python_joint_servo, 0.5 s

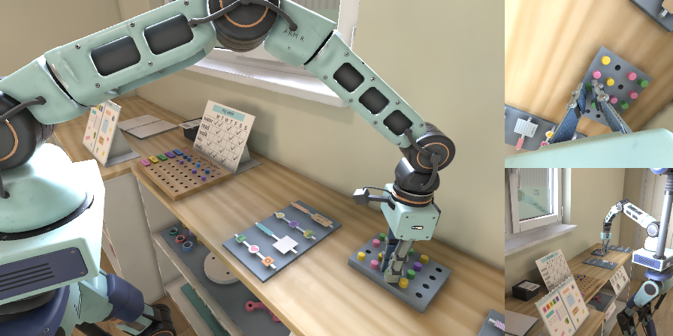R joints 7 65 -19 68 23 50 -3, 625 -190 802, 1 0 -100, 47 88 1, 14. Torso joints 380. Base. Camera 204 -481 1281, 33 82 -48, 92 -38 -2
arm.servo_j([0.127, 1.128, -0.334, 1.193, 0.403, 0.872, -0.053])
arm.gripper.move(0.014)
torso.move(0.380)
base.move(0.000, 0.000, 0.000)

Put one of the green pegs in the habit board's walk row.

arm.servo_j([0.119, 1.071, -0.345, 1.205, 0.387, 0.920, -0.044])
arm.gripper.move(0.009)
